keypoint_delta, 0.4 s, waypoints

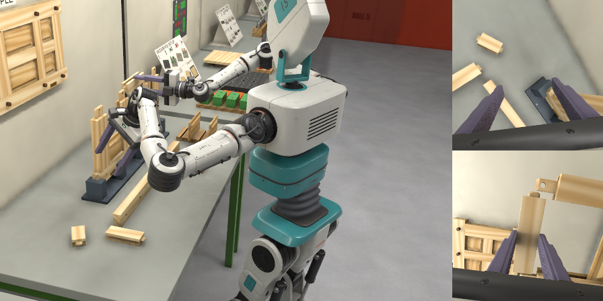R -310 605 1759, -97 0 24, 0 100 2, 39. L -333 724 1333, -48 87 6, -68 -42 60, 92. Base. Camera 939, 3 45 89, 100 -6 0

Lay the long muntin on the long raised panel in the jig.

R500513500501539501501462500 L500500500500500500500500499 B500500500
